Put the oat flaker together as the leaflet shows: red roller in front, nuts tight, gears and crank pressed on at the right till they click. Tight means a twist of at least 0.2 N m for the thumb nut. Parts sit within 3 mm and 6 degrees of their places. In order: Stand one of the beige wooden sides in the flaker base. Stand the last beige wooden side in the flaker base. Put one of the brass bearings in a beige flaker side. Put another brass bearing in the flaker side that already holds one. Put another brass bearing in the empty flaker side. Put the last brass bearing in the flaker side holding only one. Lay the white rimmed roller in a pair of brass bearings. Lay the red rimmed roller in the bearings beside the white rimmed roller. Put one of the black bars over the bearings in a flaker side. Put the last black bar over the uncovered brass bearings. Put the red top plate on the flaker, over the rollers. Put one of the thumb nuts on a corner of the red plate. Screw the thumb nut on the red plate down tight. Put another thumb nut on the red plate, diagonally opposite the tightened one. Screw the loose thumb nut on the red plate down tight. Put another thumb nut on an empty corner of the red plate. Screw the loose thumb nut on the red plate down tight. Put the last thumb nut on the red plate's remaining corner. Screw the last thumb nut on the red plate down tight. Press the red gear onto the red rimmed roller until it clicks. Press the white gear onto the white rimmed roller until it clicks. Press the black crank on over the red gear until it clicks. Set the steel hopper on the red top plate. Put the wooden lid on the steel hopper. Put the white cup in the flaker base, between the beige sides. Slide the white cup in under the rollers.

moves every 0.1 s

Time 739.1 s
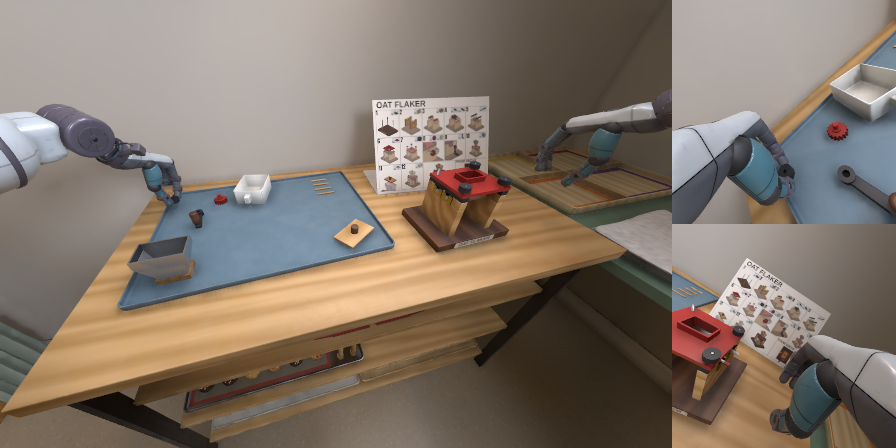C539 R632564377494599510478489597045t522525653i529590655m506591654e673541241 L376593395501600500502500400010t521463654i524423655m509444578e344530259

L500499500
hold
hold
hold
L502495500e502494500
L505488500500501500500
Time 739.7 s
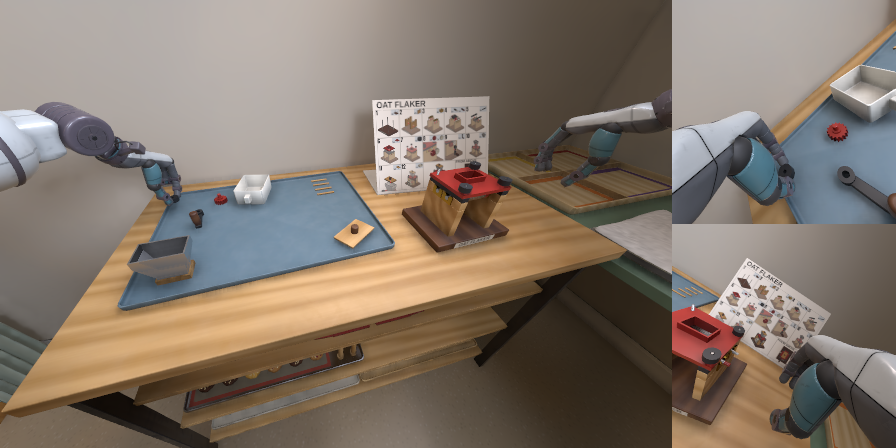C539 R632564377494599510478489597045t522525653i529590655m506591654e673541241 L377592395501600500502500400010t521463654i524423655m509444578e345529259

L508475499t503490497i501509498
L511468498499502500500
L515462499500503501500
L520464499500503501500e505484504
L523472498499504500500
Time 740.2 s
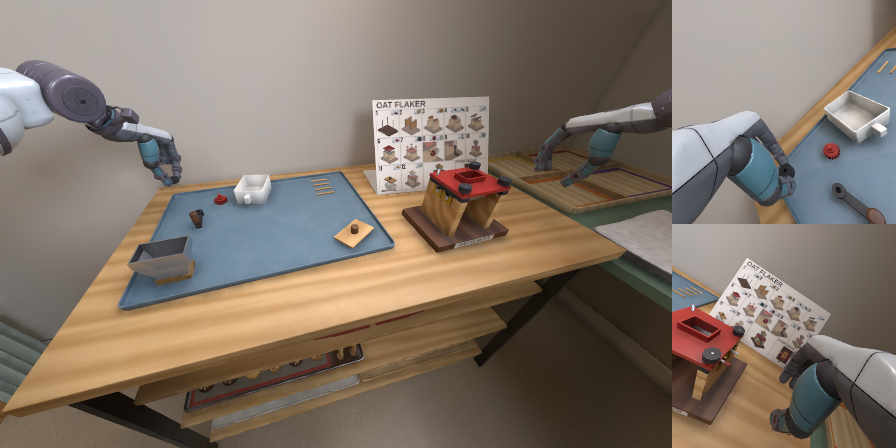C539 R632564377494599510478489597045t522525653i529590655m506591654e673541241 L385575395500600500497500400009t523462653i524422655m509444578e346524260

L525478497499505500500
L528484497500505500500
L532484498500505500500e506492507
L536485497500505500500
L539486497500505500500e508489509
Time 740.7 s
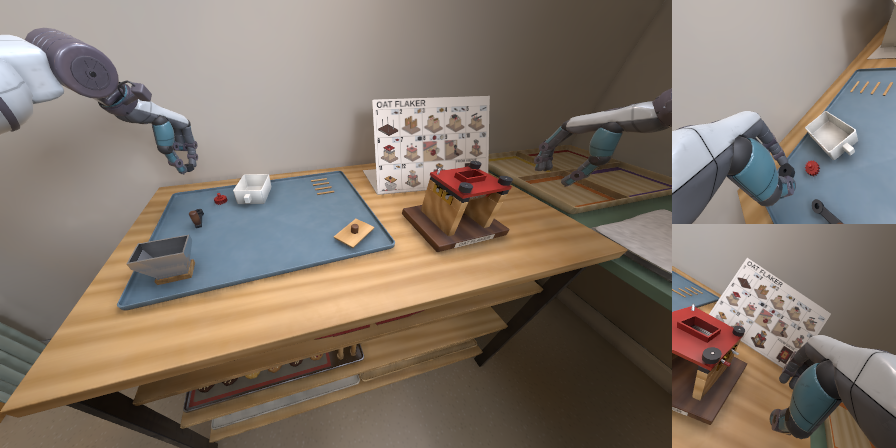C539 R632563377494599510478489597045t522525653i529590655m506591654e673540241 L401566393499600500488500401009t523462653i524422655m509444578e349519263

L543488496500505499500
L545490496499505499500
L547492496499505500500e513490515
L549490497500505500500
L550490497500505500500
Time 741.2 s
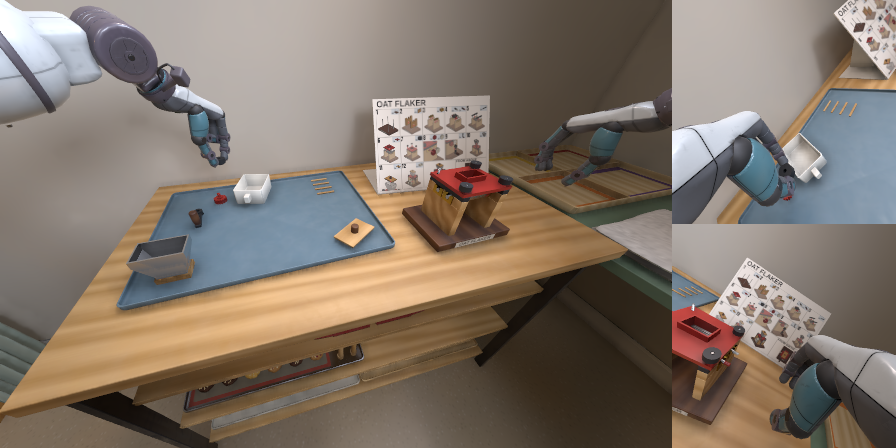C539 R632563377494599510478489597045t522525653i529590655m506591654e673540241 L426560391500600500479500402009t523462653i524422655m509444578e355513270

L551490498500505500500e518489519
L553492497500505499500
L555493496500505499500e521488520
L555493496500505500500
L556493497500505500500e526488523
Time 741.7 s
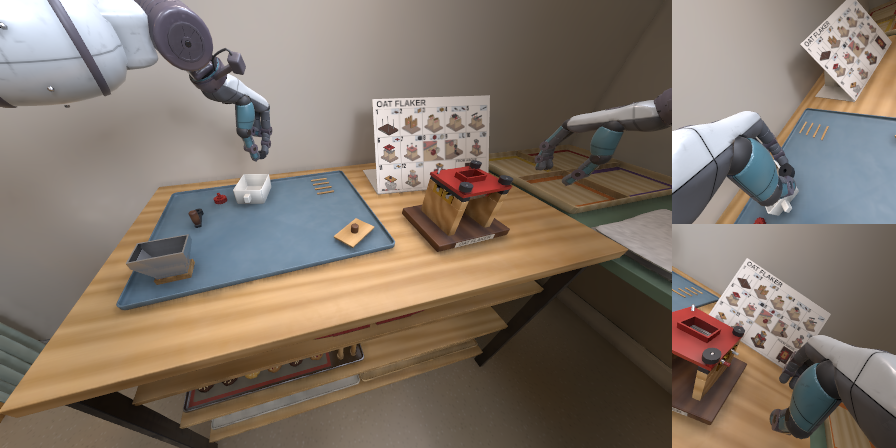C539 R632563377494599510478489597045t522525653i529590655m506591654e673540241 L454556390499600500470500404009t523462653i524422655m509444578e365507281

L557494496500505499500
L556495496500506499500e528489521
L555497497500505500500
L554496498500505500500t500491498i501511497
L553495498500505499500e531492521
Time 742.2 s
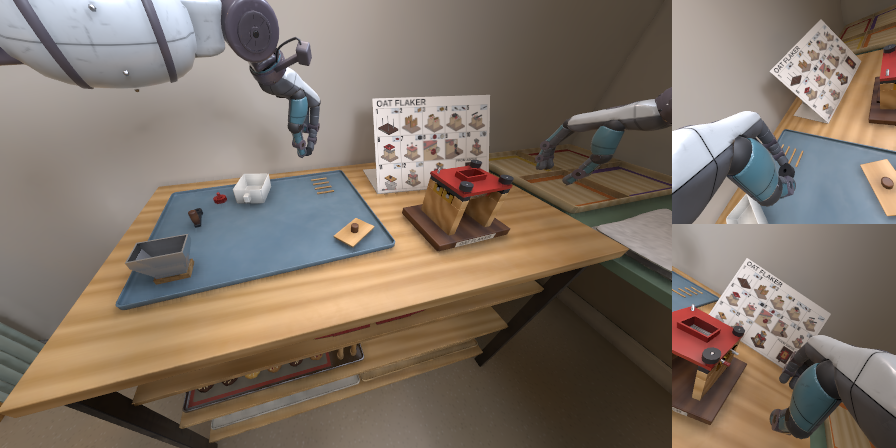C539 R632563377494599510478489597045t522525653i529590655m506591654e673540241 L484553388500600499461499408009t522463653i523422655m509444578e380502293

L551495497500505499500
L550496497501505500500
L549498497501505500500e532495517
L550498497500505500500
L551499496500505499500e535495516
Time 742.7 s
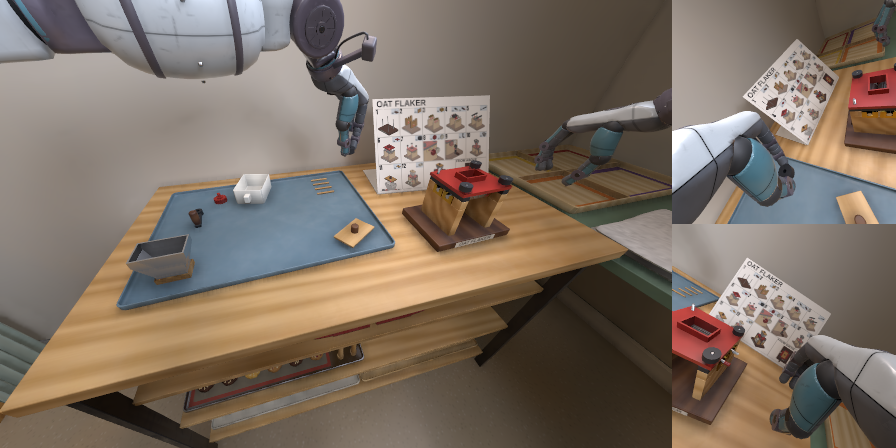C539 R632563377494599510478489597045t522525653i529590655m506591654e673540241 L510552387499600499453499412009t522463653i523423655m509444578e398499303

L551500495500504499500
L549501494501504500500
L549500495501504500500e537497513
L550499496501504499500
L551499496500504499500e540498511
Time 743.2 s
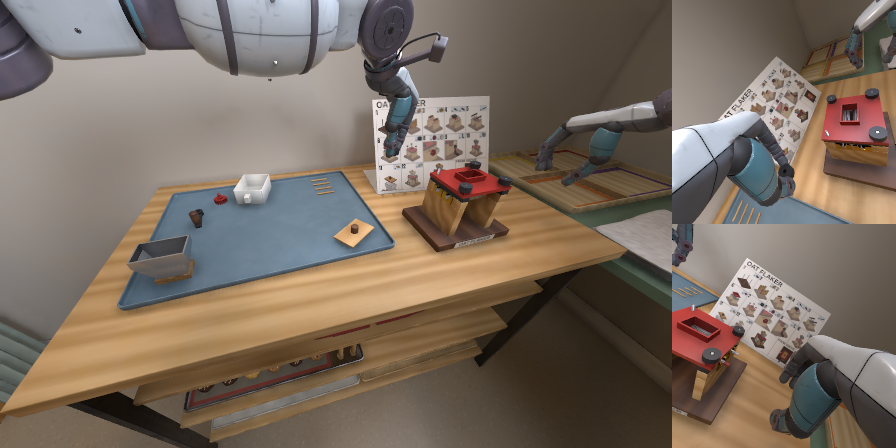C539 R632563377494599510478489597045t522525653i529590655m506591654e673540241 L534552385500600500447500415009t522463653i523423655m509444578e417498310

L550502496500504500500
L548502497501504500500
L544503498501503499500e537503508
L537508499500502499500
L529512500
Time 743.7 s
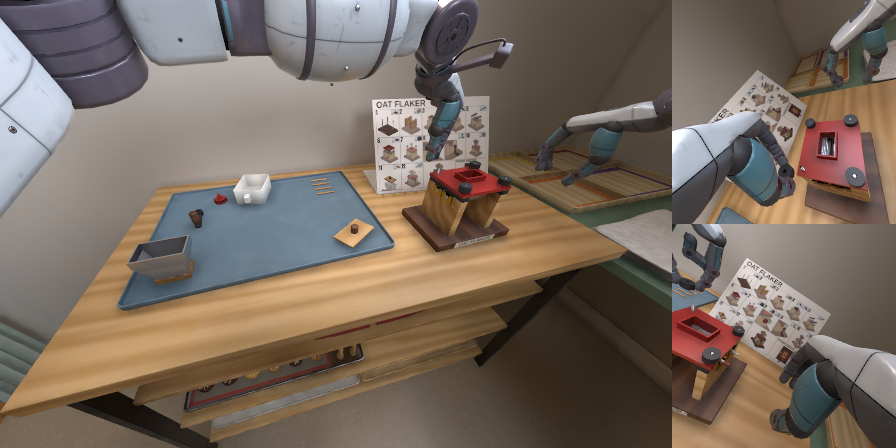C539 R632563377494599510478489597045t522525653i529590655m506591654e673540241 L560555384500600499442499418009t522463653i523423655m509444578e438499315

L520515500
L512512501
L506506501
hold
L500500500501500500500
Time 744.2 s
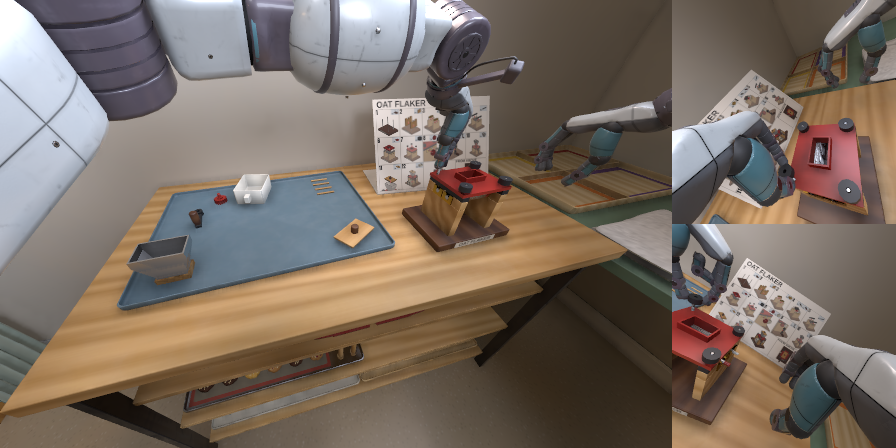C539 R632563377494599510478489597045t522525653i529590655m506591654e673540241 L565558384500600500442500418009t522463653i523423655m509444578e443502317

hold
hold
hold
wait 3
L499500499e500496498
L499500498
